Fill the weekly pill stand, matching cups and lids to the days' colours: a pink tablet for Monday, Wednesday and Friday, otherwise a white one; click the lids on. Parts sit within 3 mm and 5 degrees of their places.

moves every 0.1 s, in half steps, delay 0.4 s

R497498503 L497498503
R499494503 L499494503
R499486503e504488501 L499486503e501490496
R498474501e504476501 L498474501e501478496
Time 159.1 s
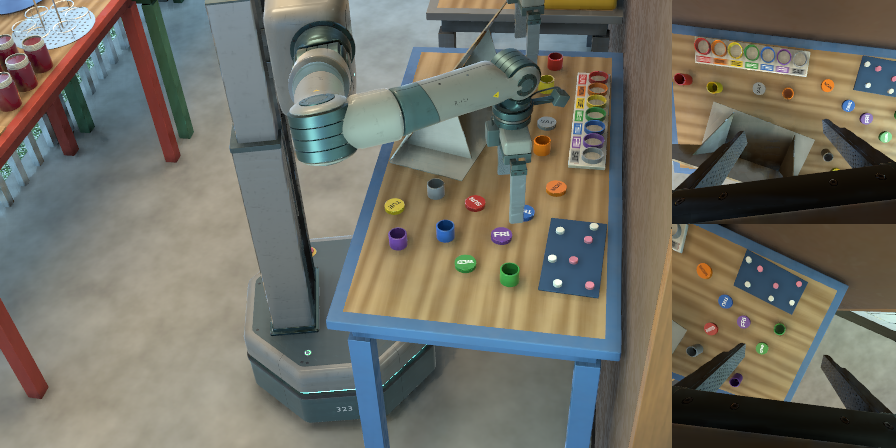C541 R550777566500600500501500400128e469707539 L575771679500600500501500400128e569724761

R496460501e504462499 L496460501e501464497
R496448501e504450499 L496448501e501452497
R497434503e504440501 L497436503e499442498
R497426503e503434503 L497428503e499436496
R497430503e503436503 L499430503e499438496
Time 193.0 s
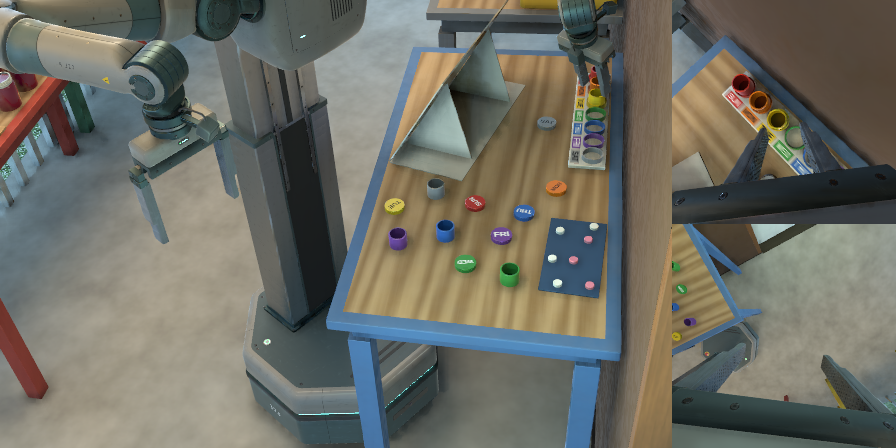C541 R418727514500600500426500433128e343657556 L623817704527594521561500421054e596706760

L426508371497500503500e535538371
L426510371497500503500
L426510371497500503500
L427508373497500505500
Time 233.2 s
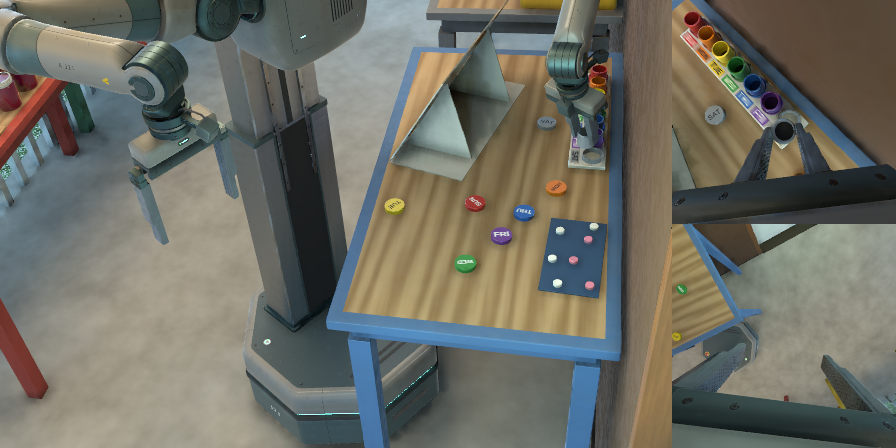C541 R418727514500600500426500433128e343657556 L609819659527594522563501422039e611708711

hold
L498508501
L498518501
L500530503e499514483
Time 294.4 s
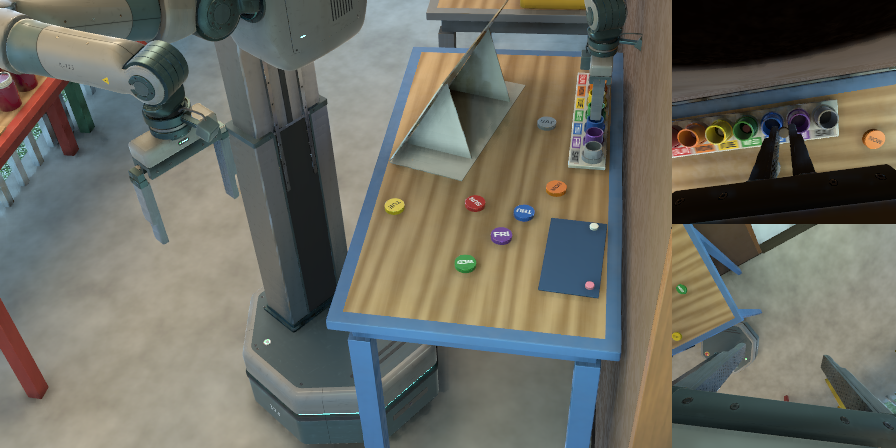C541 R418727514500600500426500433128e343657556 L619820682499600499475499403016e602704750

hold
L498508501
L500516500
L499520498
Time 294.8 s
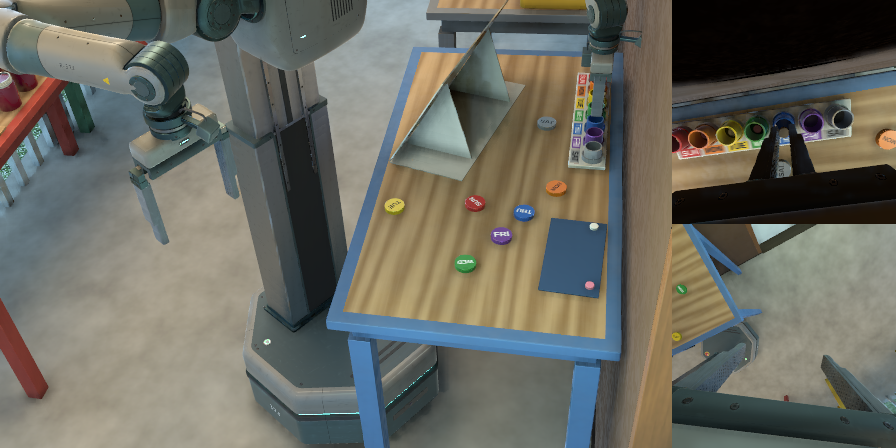C541 R418727514500600500426500433128e343657556 L620822686500600500474500403016e601704752

L499518498
L497512500
L496508501500500500515
L497504503500500500510
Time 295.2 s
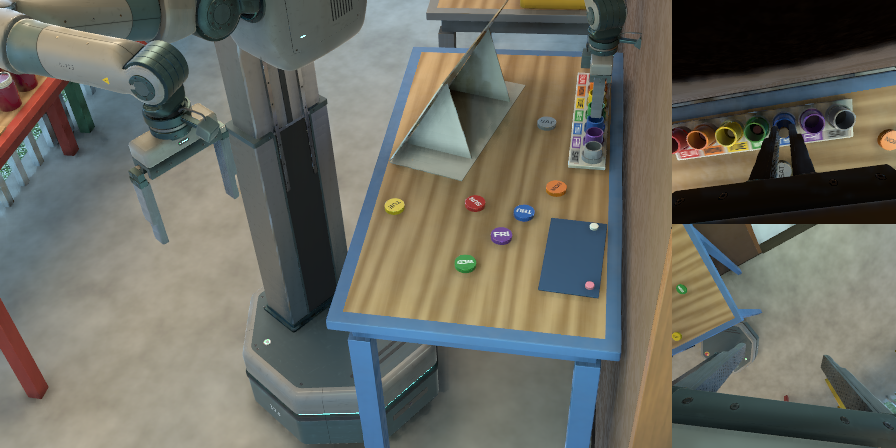C541 R418727514500600500426500433128e343657556 L620823686500600500474500403016e601705751

hold
hold
hold
hold
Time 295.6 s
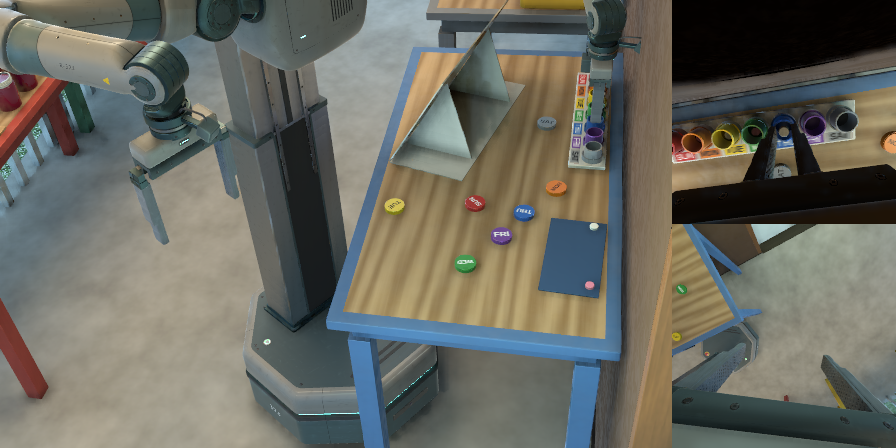C541 R418727514500600500426500433128e343657556 L620826686500600500474500403025e602706750

hold
L497492503500490500526
L495488507500478500500
L493488514500462500500
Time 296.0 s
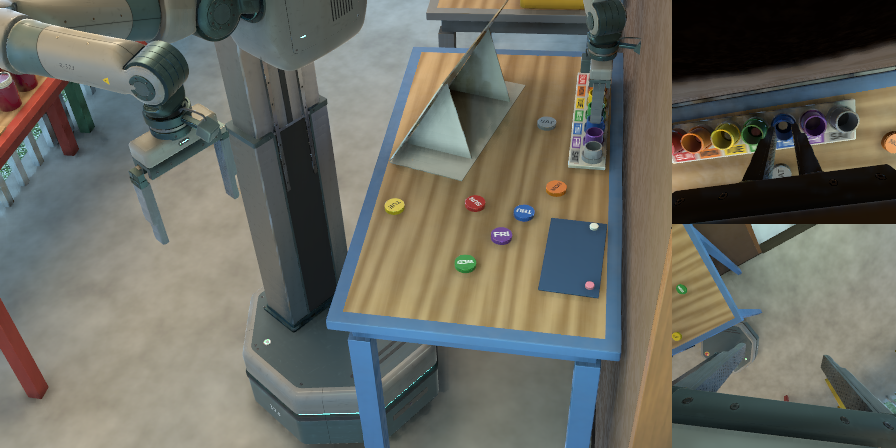C541 R418727514500600500426500433128e343657556 L620826686500600500474500403026e602706750

L490492519500446500500
L489496525500434500500
L489498527499424498500
L488500526499424498500
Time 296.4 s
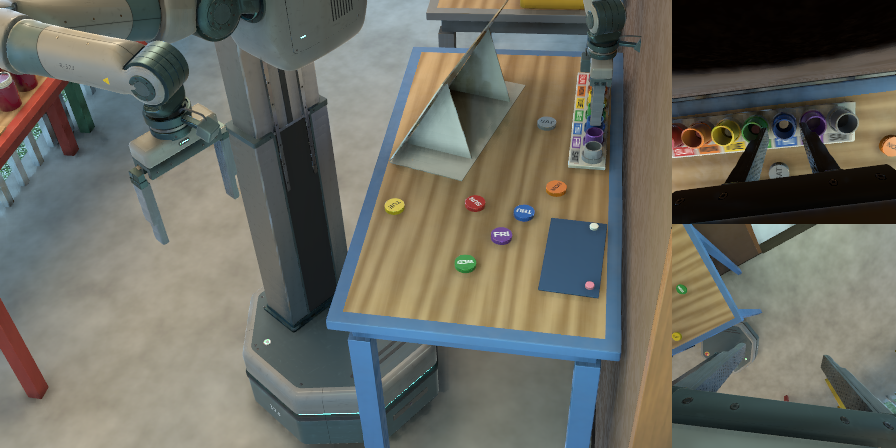C541 R418727514500600500426500433128e343657556 L620825686500600500480500402052e601706750

L487500524500428500500
L490500519498440501500
L494500515498454501500e496494508
L493506511500472500500
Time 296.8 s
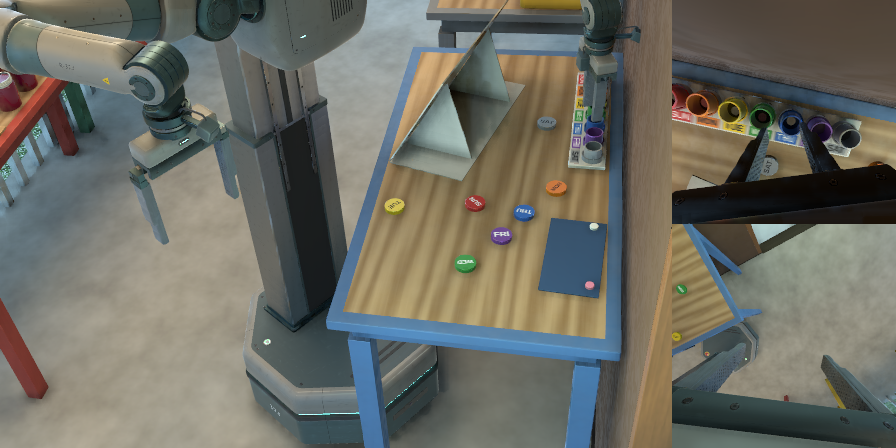C541 R418727514500600500426500433128e343657556 L618825690500600500516500401052e600705754

L495512507
L495522504
L497528503
L498530504
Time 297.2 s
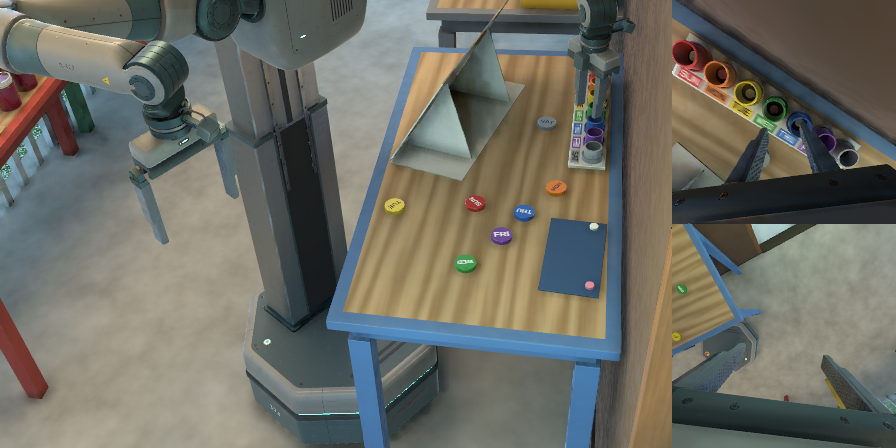C541 R418727514500600500426500433128e343657556 L617825693500600500547500412052e598705757

L498528504
L498524504
L497516503
L498508501
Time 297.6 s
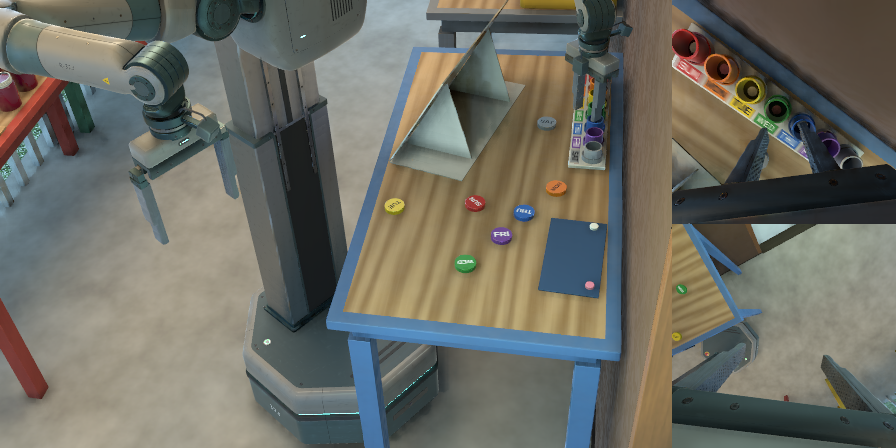C541 R418727514500600500426500433128e343657556 L616828693500600500550500414052e599706756

hold
L497502500
hold
L496502498
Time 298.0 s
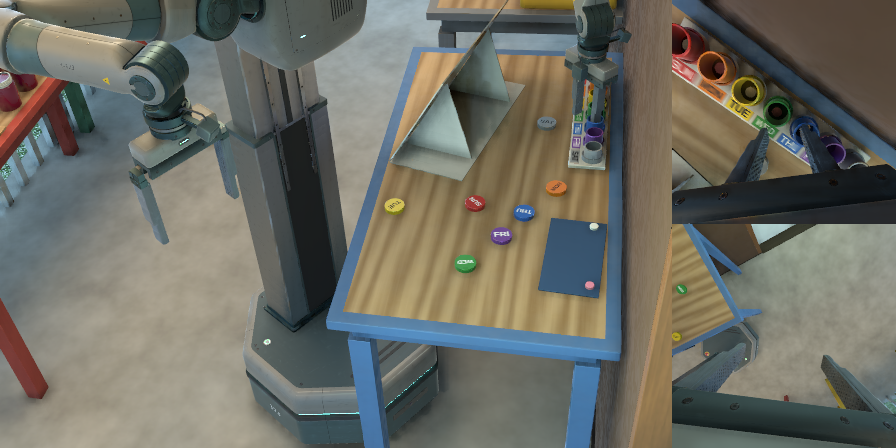C541 R418727514500600500426500433128e343657556 L616832693500600500550500413052e599707754

L496502498
L496502498
hold
L497496500
L497486500
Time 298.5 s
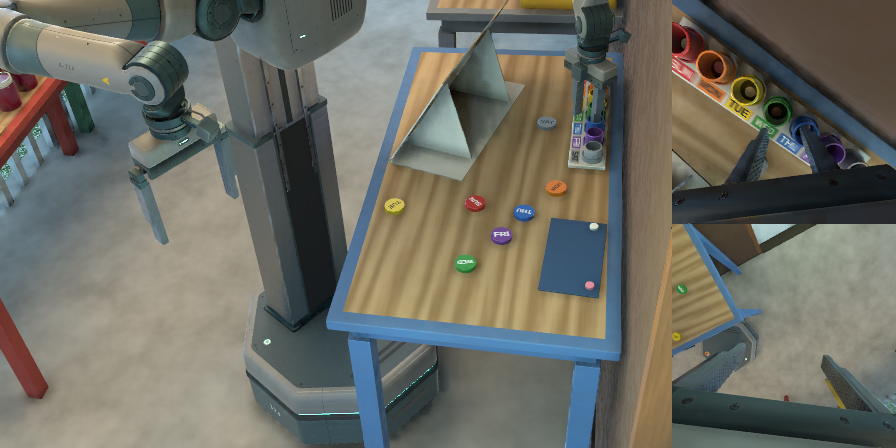C541 R418727514500600500426500433128e343657556 L616832693500600500550500414052e600708754

L500468500
L501452502
L503452497
L504462492
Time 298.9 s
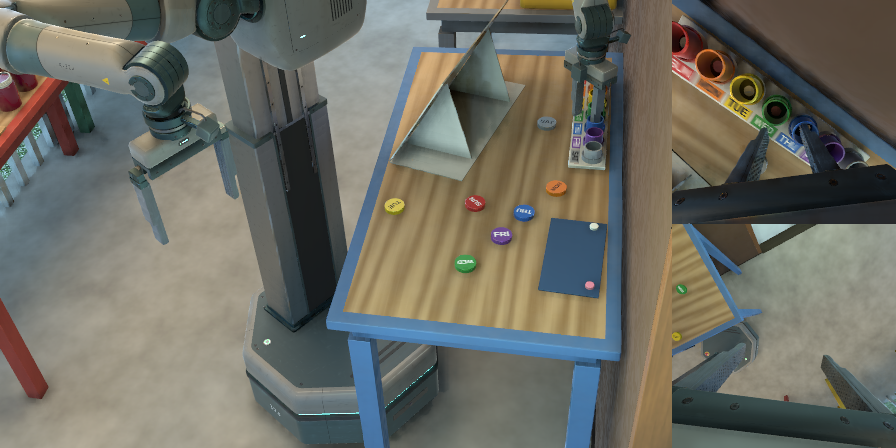C541 R418727514500600500426500433128e343657556 L616832693500600500550500413052e600708754

L512480480
L519492466
L520498465
L515500472
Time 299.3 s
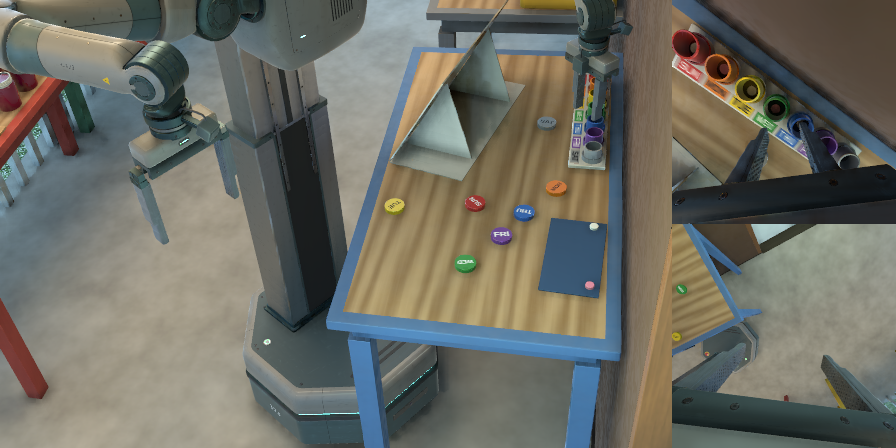C541 R418727514500600500426500433128e343657556 L616826692500600500550500413052e598706756

L507498484
L502498493
hold
hold
